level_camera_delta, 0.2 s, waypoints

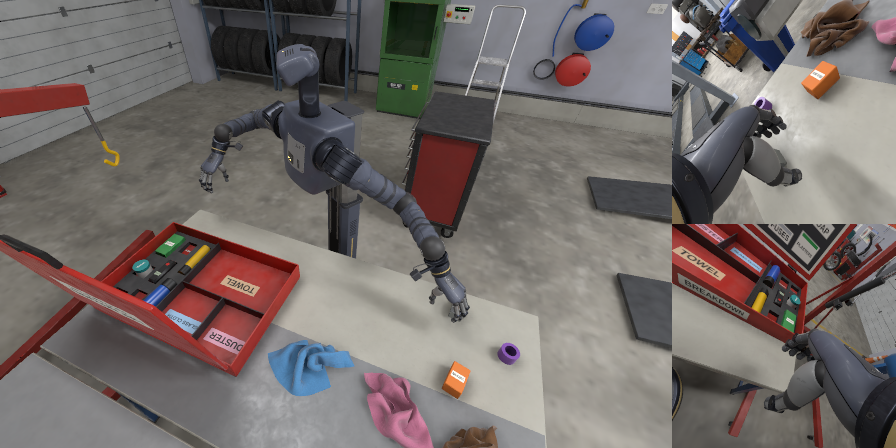R -508 799 1133, 0 100 0, -53 0 -85, 79, tips 15 -1 124, 21 94 126, 4 94 125, -13 95 122, -27 93 108. L 354 885 567, -1 100 0, -68 -1 74, 69, tips 14 -5 125, 21 -89 125, 4 -89 125, -13 -89 121, -27 -92 108. Base. Camera 982, 1 67 74, 100 -1 0

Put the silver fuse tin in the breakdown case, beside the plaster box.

R500500500500500500501t500500500i500500500m500500500r500500500l500502499 L535508517499486499501t500500500i500500500m500500500r500501500l500500500 B500500500
